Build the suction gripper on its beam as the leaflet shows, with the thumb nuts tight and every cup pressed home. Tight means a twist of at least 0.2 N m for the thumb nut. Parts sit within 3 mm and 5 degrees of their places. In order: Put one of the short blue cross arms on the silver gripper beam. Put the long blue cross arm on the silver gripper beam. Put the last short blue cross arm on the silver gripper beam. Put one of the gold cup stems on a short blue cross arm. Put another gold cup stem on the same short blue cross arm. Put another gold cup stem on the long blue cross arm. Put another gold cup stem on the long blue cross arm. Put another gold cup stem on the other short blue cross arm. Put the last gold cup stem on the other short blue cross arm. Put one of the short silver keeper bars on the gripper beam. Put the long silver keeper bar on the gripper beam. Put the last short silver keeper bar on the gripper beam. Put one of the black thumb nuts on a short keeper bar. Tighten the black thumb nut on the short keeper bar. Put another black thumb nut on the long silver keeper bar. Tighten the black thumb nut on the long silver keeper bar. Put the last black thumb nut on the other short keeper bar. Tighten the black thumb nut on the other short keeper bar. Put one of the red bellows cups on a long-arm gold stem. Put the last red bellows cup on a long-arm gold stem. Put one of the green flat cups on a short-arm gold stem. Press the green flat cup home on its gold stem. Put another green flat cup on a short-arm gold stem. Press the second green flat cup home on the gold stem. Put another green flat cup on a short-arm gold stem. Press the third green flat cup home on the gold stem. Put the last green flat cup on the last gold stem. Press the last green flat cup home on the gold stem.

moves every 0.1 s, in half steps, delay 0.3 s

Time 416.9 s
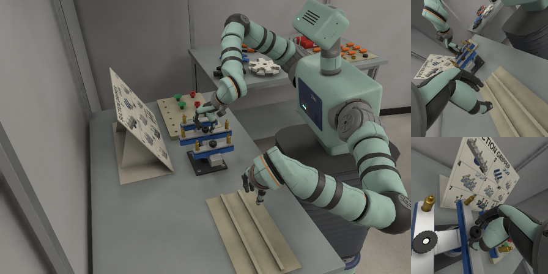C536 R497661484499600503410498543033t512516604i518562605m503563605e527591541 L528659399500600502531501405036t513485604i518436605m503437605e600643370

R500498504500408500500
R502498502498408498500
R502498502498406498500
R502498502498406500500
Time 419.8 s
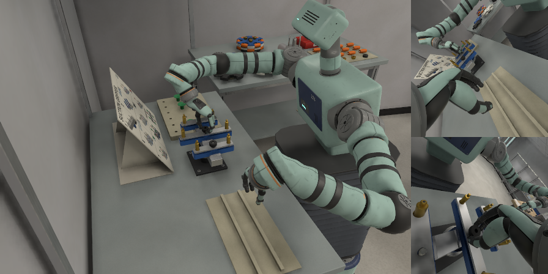C536 R495661479501600497580498440022t512520605i518556606m503555605e512631555 L528659399500600501531501405036t513485604i518436605m503437605e600643370

R500496504500528500500t501509499i499495499m500498499
R500496504500540500500t501513497i499493498m501497498
R502496504500554500500i500492498
R504496504498568500500t501510498
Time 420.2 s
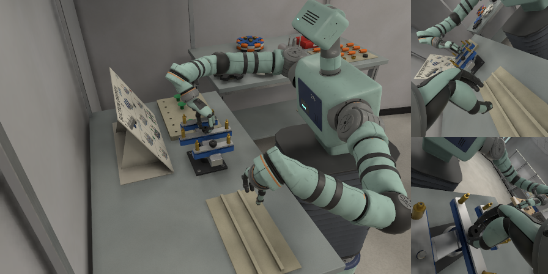C536 R495661479500600498575499433021t512520604i518556605m503552606e512632558 L528659399500600502531501405036t513485604i518436605m503437605e600643370

R504496502498574500500t502511498i500491498m500496498
R502496504498574500500t503512497e507474548
R502496504498576500500t504514496m500496498
R504496504498576500500i499491497
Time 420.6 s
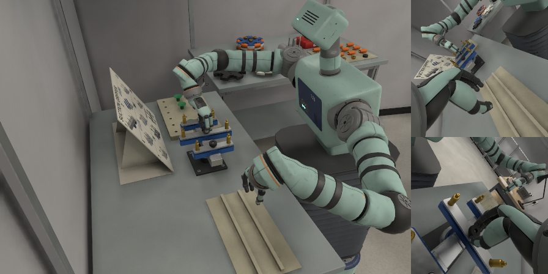C536 R494661480499600498538499408018t511522604i518555605m504552605e512631569 L528659399500600502531501405036t513485604i518436605m503437605e601643370

R504496502498576500500
R504496502500576500500
R504496502500576500500
R504496500500576500500
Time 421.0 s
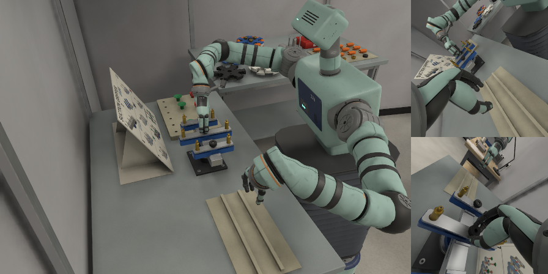C536 R493661481498600498489498401018t511522604i518555605m503552605e514624576 L528659399500600502531501405036t513485604i518436605m503437605e601643370

R504496500500576500500
R504496500500578500500
R504496498500576502500
R504496498500576502500t505514497
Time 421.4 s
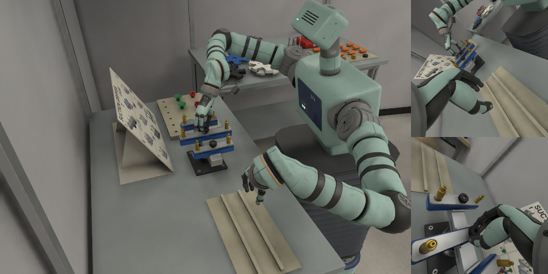C536 R494661483498600500431498428018t511522604i518554605m503551605e516610572 L528658399500600501531501405036t513485604i518436605m503437605e600643370

R504496498500578500500
R504496498502578500500
R502496496502576502500
R502496496502576502500t507514496m500496499
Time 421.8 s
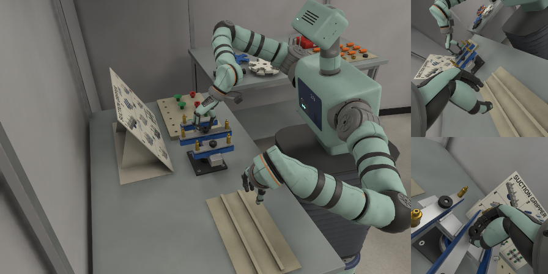C536 R495661484498600500405498470018t510522604i518554605m503552605e518602563 L528658400500600501531501405036t513485604i518436605m503437605e600643370

R502496498502572502500
R502496498500560502500
R502496498500548500500
R502496498500536500500
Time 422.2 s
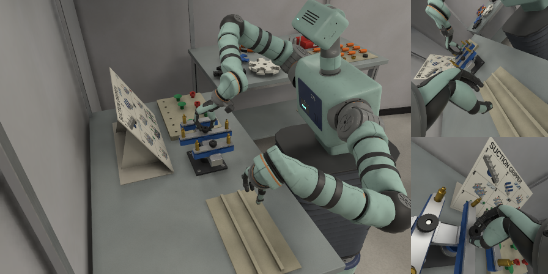C536 R497661484499600502406498534018t511522604i518554605m503552605e527591542 L528658400500600501531501405036t513485604i518436605m503437605e600643370

R502496498500522500500
hold
Rt504512497
hold
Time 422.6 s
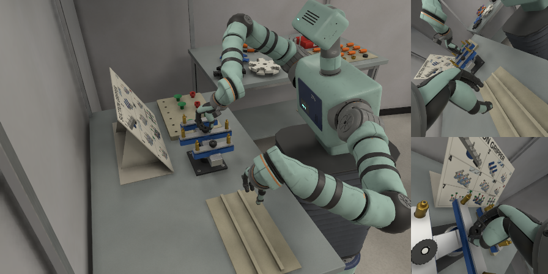C536 R498661484499600502421498561018t513523604i518555605m503553605e530590535 L528658399500600501531501405036t513485604i518436605m503437605e600643370

hold
Rt502506499i499495499m500497499
Rt500501500i500500501m500499500
Rt500499500i500501500m500501500
Rt500498500i500501500m500502500
Ri500502499m500502499
Rt500497500i500502500m500502500
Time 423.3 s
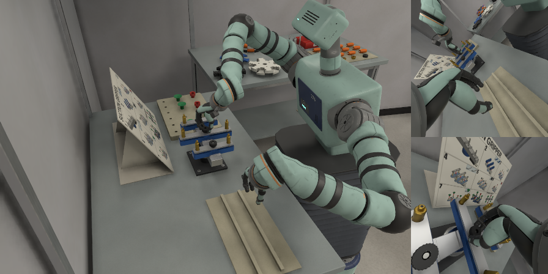C536 R498661484499600502423498564020t512522604i518556606m502554606e531590534 L528658399500600501532501405036t513485604i518436605m503437605e600643370

Rt500495500i500505500m501508500
Ri500504500m501508499
Rm501505499
Rm500501500
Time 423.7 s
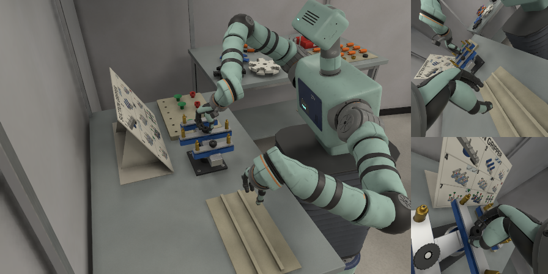C536 R498661483500600502423498564027t512519604i518560606m502559606e531590534 L528659399500600501532501405036t513485604i518436605m503437605e600643370

Rm500499500
R502498504
R502498504500494502500m500499500
R502498504500482502500
R502498504500466500500
R500498504500450500500
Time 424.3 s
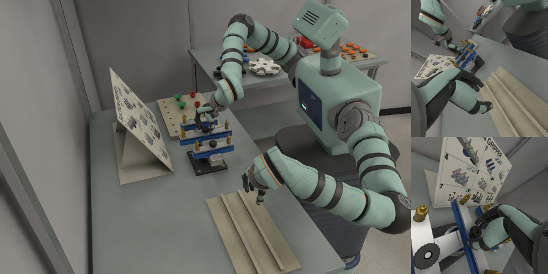C536 R498661484499600502423498564034t512516604i518562605m503563605e531589535 L528659399500600501531501405036t513485604i518436605m503437605e600643370

R500496502500434500500e464530565
R502496502500418498500
R500498504500410500500
R502496504498408500500
